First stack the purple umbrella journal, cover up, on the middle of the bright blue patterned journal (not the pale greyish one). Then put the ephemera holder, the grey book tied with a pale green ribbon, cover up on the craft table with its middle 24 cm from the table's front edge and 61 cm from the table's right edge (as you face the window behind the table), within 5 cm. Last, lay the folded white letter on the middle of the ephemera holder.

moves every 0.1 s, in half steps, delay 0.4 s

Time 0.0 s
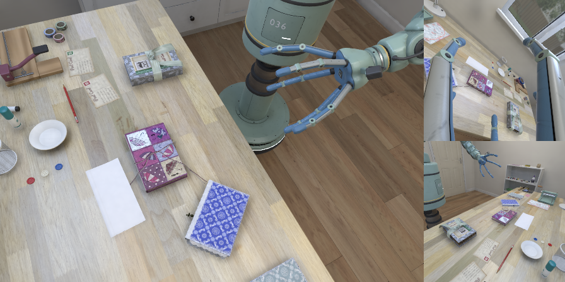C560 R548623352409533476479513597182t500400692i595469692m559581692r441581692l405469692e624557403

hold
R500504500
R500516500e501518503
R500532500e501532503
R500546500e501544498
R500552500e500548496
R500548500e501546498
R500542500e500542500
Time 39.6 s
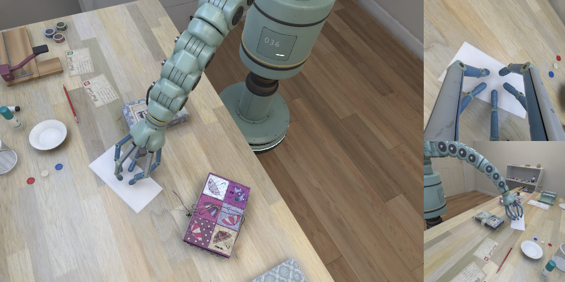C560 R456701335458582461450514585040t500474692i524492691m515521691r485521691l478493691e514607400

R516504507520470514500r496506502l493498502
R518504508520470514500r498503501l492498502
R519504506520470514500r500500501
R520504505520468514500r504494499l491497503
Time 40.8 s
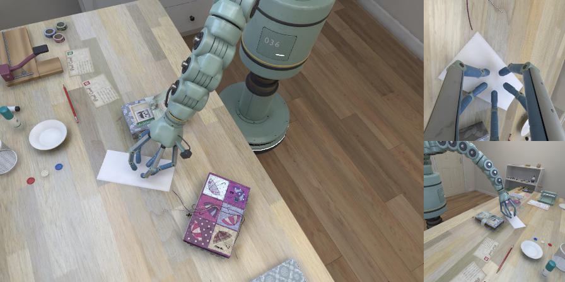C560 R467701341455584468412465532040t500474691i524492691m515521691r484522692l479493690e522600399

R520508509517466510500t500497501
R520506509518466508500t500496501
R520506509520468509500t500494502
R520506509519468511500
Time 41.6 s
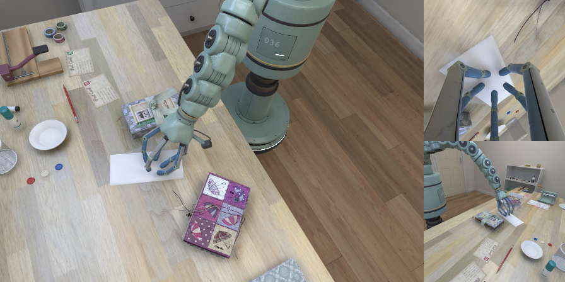C560 R475701343456584469417449479037t500478690i524492691m515521691r485521691l473491693e527596398

R567506526509484500500t500489503l503501499
R585506534504492495500t500488503l508503498
R596506539t500487503l509503498
R598506540502500496500t500486504
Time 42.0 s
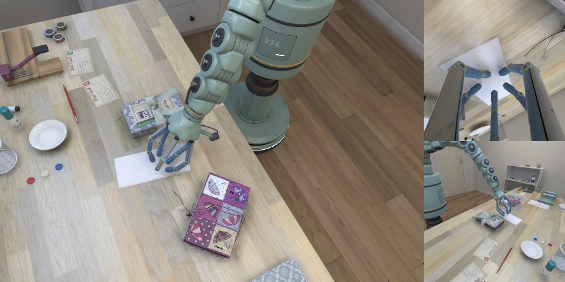C560 R480701346457585469428447456037t500478690i524492691m515521691r485521691l465489694e531594398

R598506540502500496500t500486504
R600506541t500485504
R602506537t500484504
R601508539t500484504
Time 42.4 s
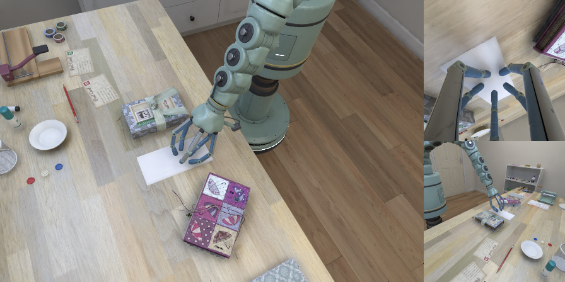C560 R498701353460586468430449451037t500478690i524492691m515521691r485521691l473491692e546590399

R592508535504502500500t500483504
R576508530506502501500
R561508521506502501500
R545508516t500483505
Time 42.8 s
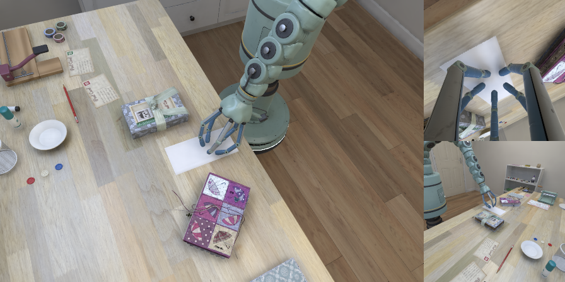C560 R519701362461586467430449451038t500477690i524492691m515521691r485521691l474492692e570588401

R526508510t500482505
R511506505
hold
Rt500481504
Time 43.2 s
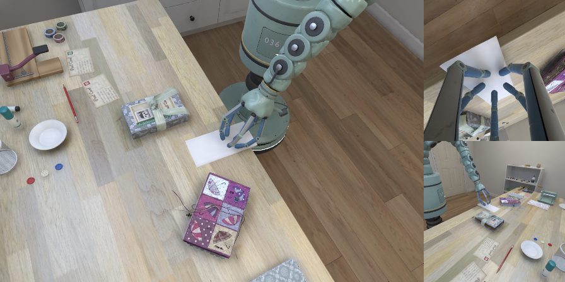C560 R533701368459586470430449450038t500477690i525492691m515521691r485521691l475492692e589589403

R501508498
R501504498
R500492500e503494499
R500476500t500482504e504478502
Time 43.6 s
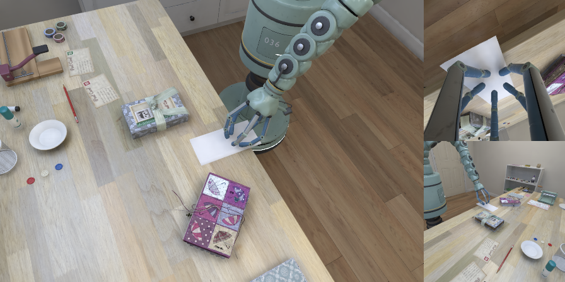C560 R536701369460587470429450450038t500477691i524492691m515521691r485521691l475492692e592588404

R500462500t500487503e503462499
R500450500t500501500e500450500
R500446500t500512498e499444502
R498448499t500514497e500448500
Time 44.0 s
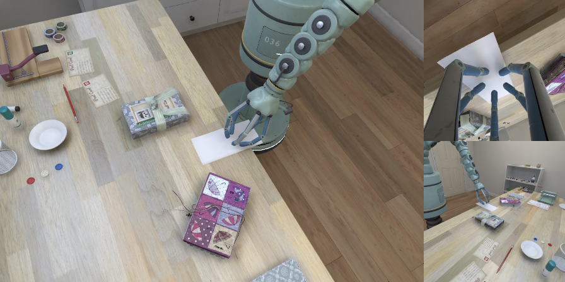C560 R536699369460587471429450450045t500467693i524492691m515521691r485521691l475492692e592587404

R498452499t500510498e500452500
R500454500e500454500
R500456500e501456498
R500456500e502454501
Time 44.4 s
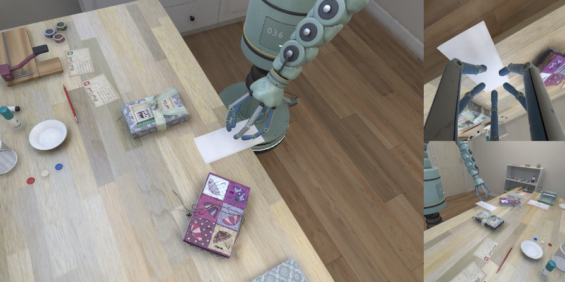C560 R536689369460587471429450450045t500467693i524492691m515521691r485521691l475492692e592577404

R500456500e500456500
R500462500e501462498
R500474500e502476501
hold
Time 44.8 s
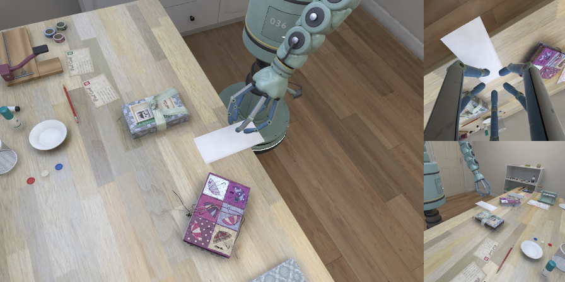C560 R536679369460587471429450450040t500474692i524492691m515521691r485521691l475492692e592567404

hold
hold
hold
hold
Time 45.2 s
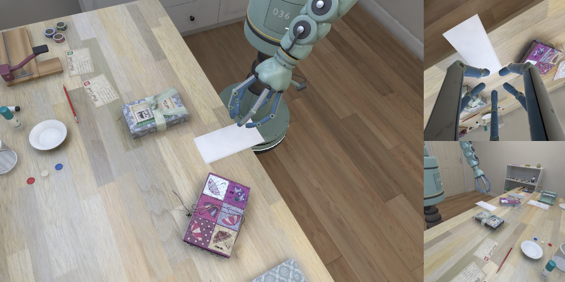C560 R536672369460587471430450450040t500474692i524492691m515521691r485521691l475492692e592559404

R512512508t500498500i503499500m502502500r498502500l498499500
R527528517
R542540524502502501500t500494500i506498500m504505500r496505500l494498500
R549548527t500498500i502499500m501502500r499502500l498499500
R553554529500502500500t500494500i506498500m504505500r496505500l494498500
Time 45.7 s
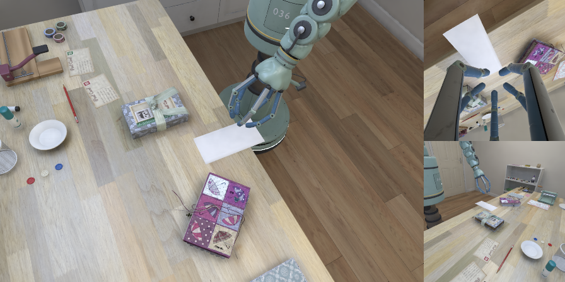C560 R536672369460587471429450450040t500474692i524492691m515521691r485521691l475492692e592559404

R556556532t500498500i502499500m501502500r499502500l498499500e553552520
R559558535500504500500t500493500i507498500m504506500r496506500l493498500e554550522
R556554532t500498500i502499500m501501500r499501500l499500500e547548522
R542546524500502500500t500493500i506498500m504505500r496505500l494498500e530538516
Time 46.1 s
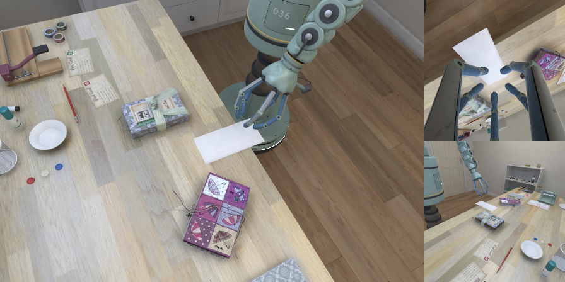C560 R543680374459587472429450450050t500469692i530490692m518525692r482525691l470490692e602568407

R527534512t500494500i506498500m504505500r496505500l494498500e515528507
R518528508499500502500e509522500
R519530511498500504500e510522492
R517532512498502504500
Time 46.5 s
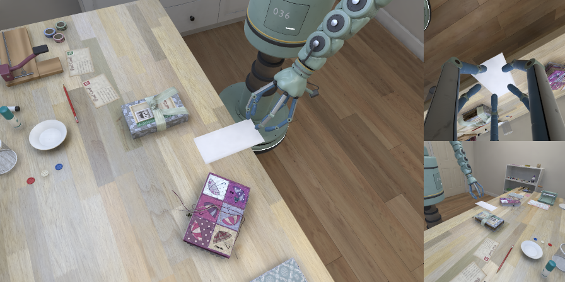C560 R555692381457586472429449452061t500463692i535489692m522530692r478530691l465489692e614580413

R504542502496500505500
R487552494494500508500
R469536486
R461512480
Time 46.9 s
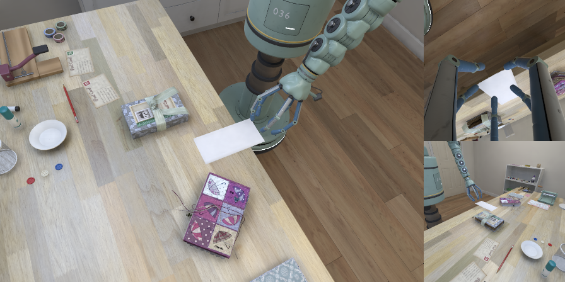C560 R560699384456585471430447453073t500457692i541487692m525535692r475535691l459487692e618585415

R463498479498498499500
R472498485
R484498491
hold
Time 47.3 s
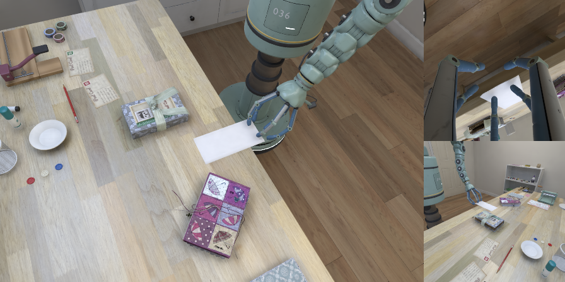C560 R557708384452582469432443455073t500457692i541487692m525535692r475535691l459487692e612593405

R500500500
Rt500503500i498501500m499498500r501498500l503501500
Rt500509500i492502500m495493500r505494500l508503500
Rt500513500i488504500m493490500r507490500l512504500
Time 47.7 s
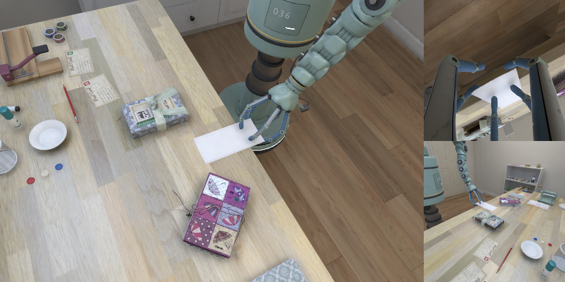C560 R551707380452582469432443454073t500457692i541487692m525535692r475535691l459487692e604593402

Rt500513500i488504500m493490500r507490500l512504500
Rt500513500i488504500m493490500r507490500l512504500
Rt500513500i488504500m493490500r507490500l512504500
Rt500513500i488504500m493490500r507490500l513504500
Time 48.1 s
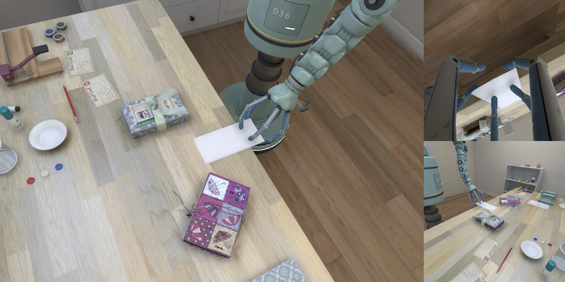C560 R551707380452582468432443454068t500461692i538488692m524533692r476533691l462488692e604593402

Rt500512500i488504500m492490500r507490500l513504500
Rt500506500i494502500m493490500r507490500l506502500
Rt500504499i494502499m496495499r504495499l506502499
Ri498501499r501498499l502501499
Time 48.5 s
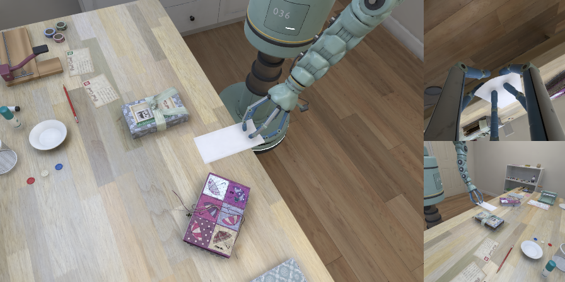C560 R551707380452582468432443454035t500479692i523493692m515520692r485520692l477493692e604593402

Rt500506498i492503497m496495497r504495497l509503497
Rt500510496i486504494m493490495r507490495l514504494
R498498499t500512495i483506492m490487493r509487493l517505492
Ri484505493l515505493
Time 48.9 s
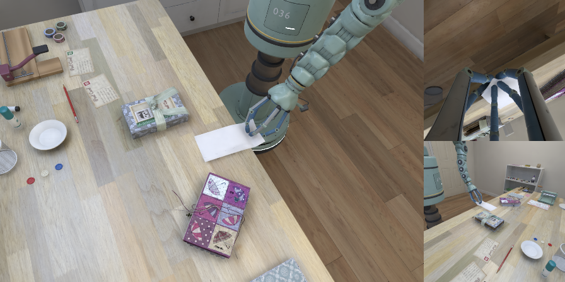C560 R551707380452582468432443454011t500489692i513496692m507509692r493510692l488496692e604593402

R499496497
R496492498
R496490498
R496492498
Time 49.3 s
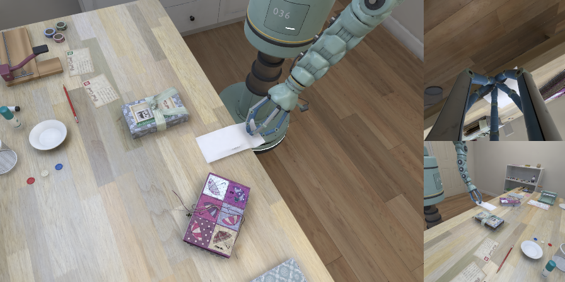C560 R551707380452582468432443454003t500495690i510497691m505506690r494508690l492497691e604593402

hold
hold
hold
hold
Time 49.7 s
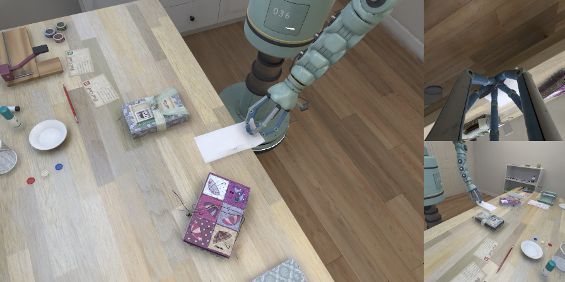C560 R551706380452582468432443454003t500495689i510497690m505506690r494508690l493498690e604591403

R492478494501500498500
R483452488
R473430481502500496500e491434500
R467416476503500497500e478420490
R463406479506502496500
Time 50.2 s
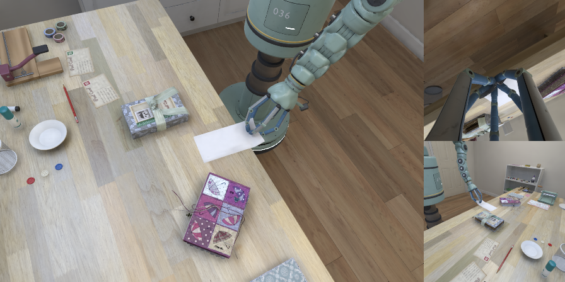C560 R550705380452582468432443454003t500495689i510497690m505506690r494508690l493498690e604591403

R462400478504502495500
R457402478
R449404481503500497500
R438412492
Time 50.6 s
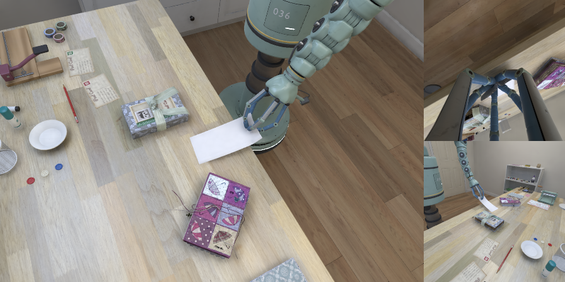C560 R546692376454584469431445453002t500495689i510497690m505506690r494508690l493498690e602578403

R425422501503498499500
R414438511500498500500
R407450521500498500500
R403462530499498502500
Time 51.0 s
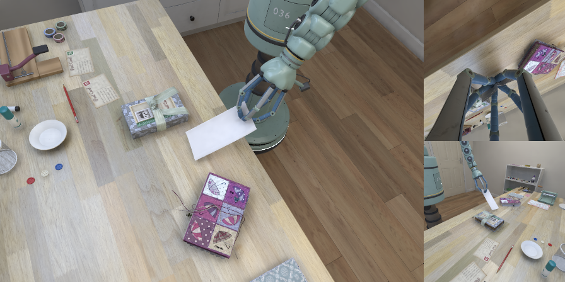C560 R537671371457586471429449452002t500495689i510497690m505506690r494508690l493498690e591556402

R401468534498496504500
R403478539498496504500
R403486544498498504500
R405494549498498505500
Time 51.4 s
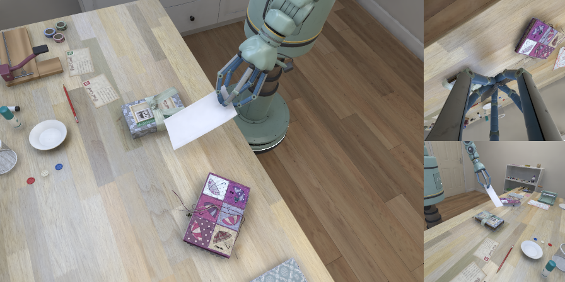C560 R520658373459587471429450450002t500495689i510497690m505506690r494508690l493498690e571541405

R405500554498496505500
R409508555498496505500
R417518557495498506500
R456550548492498512500
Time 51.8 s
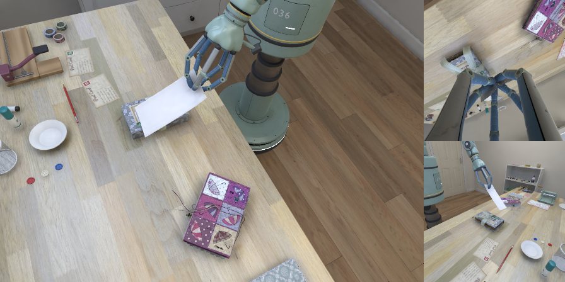C560 R499652381459586469431448449002t500495689i510497690m505506690r494508690l493498690e548536414

R494582537491500516500
R524598524491500516500
R538600524492500514500
R541592521493500510500
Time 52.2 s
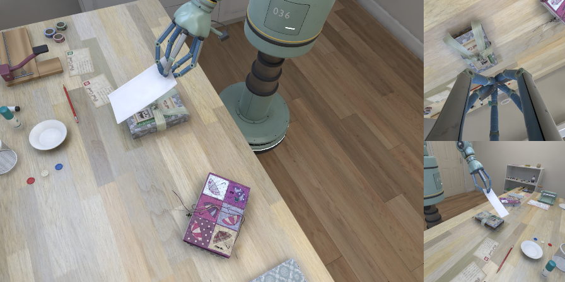C560 R479654392457583466434445449002t500495689i510497690m505506690r494508690l493498690e527538426

R537580515495500506500
R527568512
R519556511r508489495
R512540503
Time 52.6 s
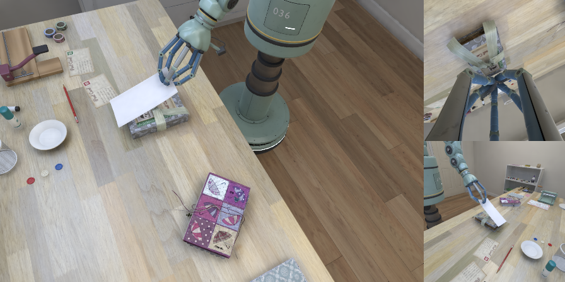C560 R481672398450577461440436452002t500495689i510497690m505506690r494508690l493498690e523560424

R510526502
R504512500
hold
hold
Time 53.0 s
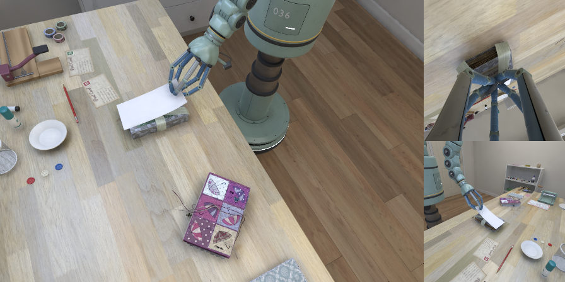C560 R487687401447574459442433454002t500495689i510497690m505506690r494508690l493498690e524578421

hold
hold
hold
Rt500505498i488504495m494492496r507491496l511504495
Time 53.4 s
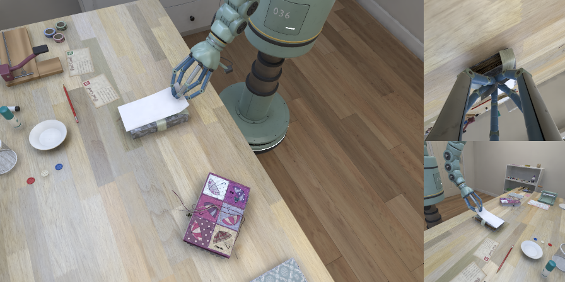C560 R488691401447574459442433454002t500495689i510497690m505506690r494508690l492498691e524582420

Rt500496500i497501498m500499499r501498498l502501498
Rt500488501i506498500m505507501r496505500l492498500
Rt500486502i508497501m507509502r495507501l490497501
Ri509497501m507510502r494508502l489497501
Rt500497501i504499501m503504501r498503501l496499501
R505500502t500497500i503499500m502502500r498503500l497499500
R515498507502500496500t500499500i501500500r500501500l499500500
R525492512506500492500t500493500i506498500m503505500r496505500l494498500
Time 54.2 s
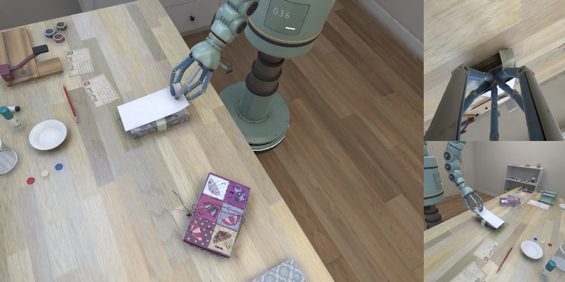C560 R488691401447575459442433454021t500483691i516495691m510513691r490513691l485495691e524581420

R535486516509500489500t500499500i501500500m501501500r499501500l499500500
R535470516511500485500t500494500i505498500m503504500r497505500l495498500
R529446513515500481500t500496500m502503500
R516428507516500479500t500493500i506498500m504505500r496505500l493498500
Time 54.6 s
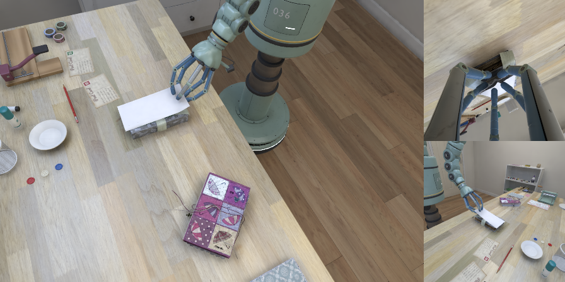C560 R490690402449576460440435453029t500480691i520494691m512517691r488517691l480494691e524581421

R506420501516500479500
R498424499515502481500t500496500i505498500m503504500r497504500l495498500
R496432498512500483500t500497500i503499500
R500446500510500487500t500495500i506498500m503505500r497505500l495498500
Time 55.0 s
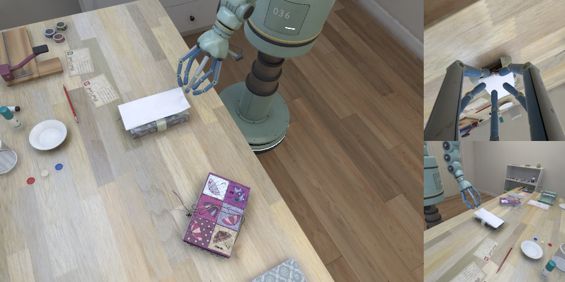C560 R497682406458584467434446447041t500473691i525492691m515521691r485521691l475492691e527568421

R499460502509500491500t500490500i510497500m506508500r494508500l491497500
R498472499505500494500t500486500i514496500m509512500r491512500l486496500
Rt500484500i516495500m510514500r490514500l484495500
Rt500485500i515495500m509513500r491513500l485495500
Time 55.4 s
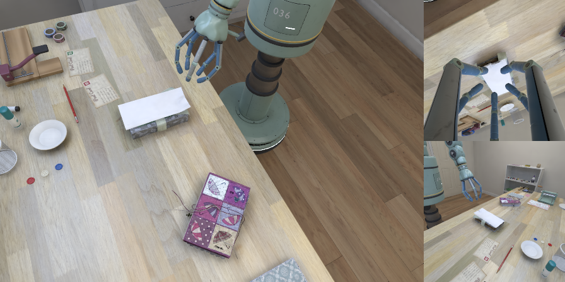C560 R498668406468591475428459443051t500468691i530490691m519526691r481526691l469490691e528545426

hold
hold
hold
hold
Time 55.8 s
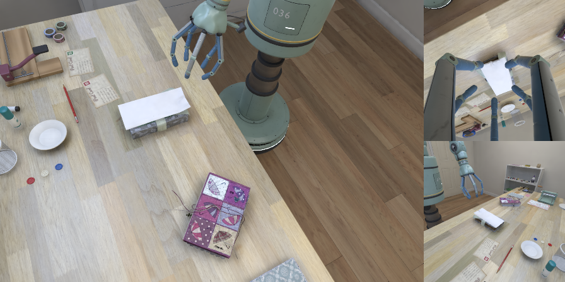C560 R498663406471593478427464442086t500451691i546485692m529540692r471540691l454485692e529538428

hold
hold
hold
hold
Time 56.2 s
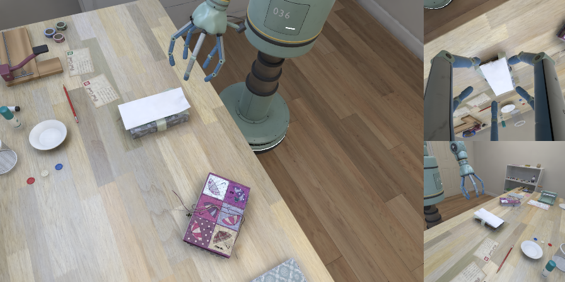C560 R498663406472593478427464442100t500444691i554483691m533545691r467545691l447483691e528538428

hold
hold
hold
hold
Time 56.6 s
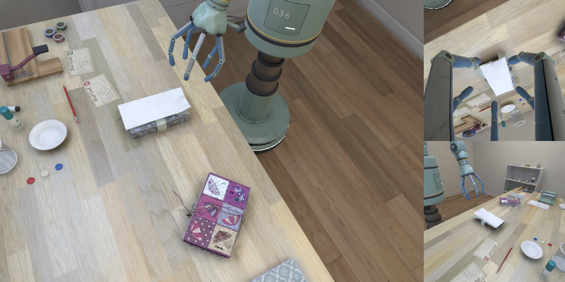C560 R498663406472593478427464442100t500444691i554483691m533545691r467545691l447483691e528538428

hold
